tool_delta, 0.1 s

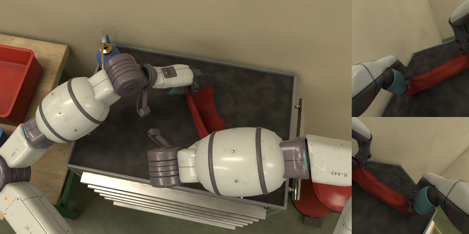R 108 948 259, 18 98 8, 89 -19 41, 0, tips 21 47 154, 30 63 155, 6 59 153. L 19 947 454, 18 98 8, -89 20 -41, 0, tips 20 -70 145, 31 -82 158, 6 -89 155. Camera 1030, -1 93 37, 100 1 0

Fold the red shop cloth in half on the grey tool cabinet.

R499527483502500499500t505539482i498473487m501491495 L501475483497500500500t505487492i499514497m500501500
